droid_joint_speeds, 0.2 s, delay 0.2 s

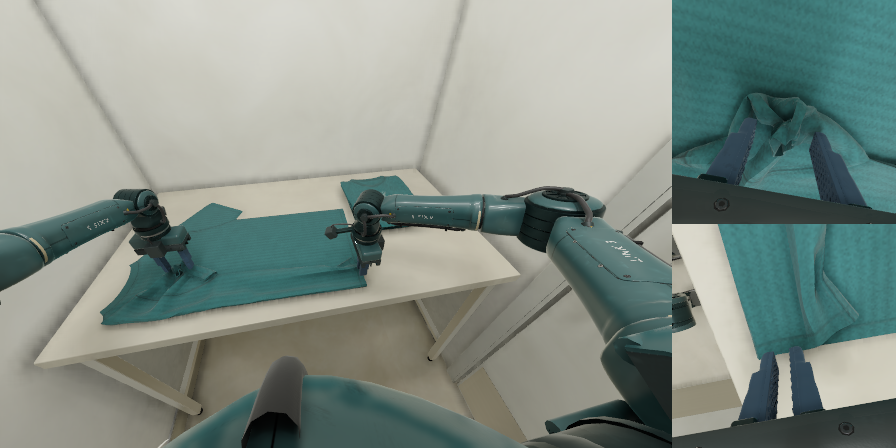R joints 77 36 -95 92 -101 78 -33, 479 -161 52, 0 0 -100, 100 0 0, 12. L joints 80 34 -97 47 -87 77 -168, 588 342 50, -5 0 -100, -1 -100 0, 50. Torso joints 413. Base. Head -11 41. Camera 112 -16 549, 74 -14 -65, -19 -98 0

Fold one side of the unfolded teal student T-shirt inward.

[0.00, 0.00, 0.00, 0.00, 0.00, 0.00, 0.00, 0.89, 0.08, 0.19, -0.01, 0.37, -0.07, -0.03, 0.69, 0.55, 0.000, 0.000, 0.000, 0.00, 0.00, 0.00]
